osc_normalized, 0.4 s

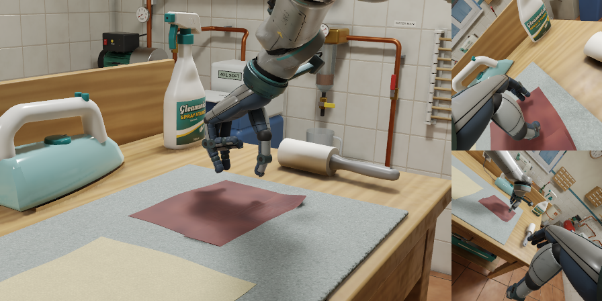R 433 1 1119, 0 0 -100, 88 48 0, 93, tips 15 -10 122, 21 103 119, 4 105 123, -13 105 119, -28 101 98. L 684 296 934, -10 -4 -99, -86 -51 11, 54, tips 15 -13 122, 24 -82 123, 6 -82 123, -9 -31 78, -19 -32 71. Camera -117 665 1197, 89 -38 -26, -39 -92 2

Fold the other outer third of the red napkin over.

[0.000, 0.000, 0.000, 0.000, 0.000, 0.000, -1.00, 0.000, 0.000, 0.000, 0.000, 0.000, 0.000, 0.000, 0.000, 0.000, 0.000, 0.000, 0.000, 0.000, 0.000, 0.000, 0.034, 0.031, -0.009, -0.033, 0.041, -0.015, -0.18, 0.000, 0.000, 0.000, 0.000, 0.000, 0.000, 0.000, 0.000, 0.000, 0.000, 0.000, 0.000, 0.000, 0.000, 0.000]
